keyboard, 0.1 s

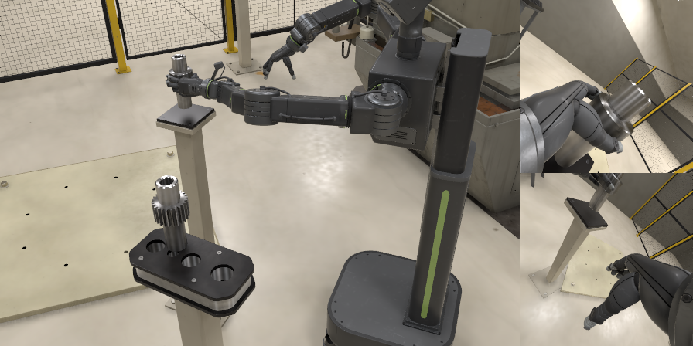R 39 789 1776, 0 100 0, -99 0 15, 81, tips 13 -10 103, 18 89 104, 3 90 105, -11 90 102, -24 88 86. L -291 718 1653, -43 1 91, 91 2 42, 72, tips 6 4 103, 17 -81 105, 2 -80 106, -19 -64 106, -32 -64 94. Camera 930, -2 56 83, 100 4 0

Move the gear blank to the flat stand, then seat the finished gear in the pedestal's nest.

L> e1 x14
